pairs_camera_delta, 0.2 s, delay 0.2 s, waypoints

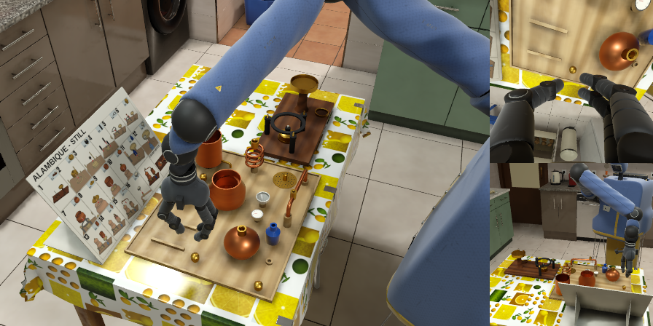R -136 161 1174, 0 74 67, 99 11 -12, 26, tips 0 -25 176, 15 24 178, -15 24 178. Base. Camera 1046, 0 -74 -67

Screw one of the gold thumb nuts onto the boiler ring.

position x=-1 y=+18 z=+16 rotation rx=-0.2 ry=+3.5 rz=+3.3 grip=+1 thumb thumb_x=+0 thumb_y=+0 thumb_z=+0 index index_x=+0 index_y=+0 index_z=+0 middle middle_x=+0 middle_y=+0 middle_z=+0 | base forward=+1 left=+0 turn_left=+0.0
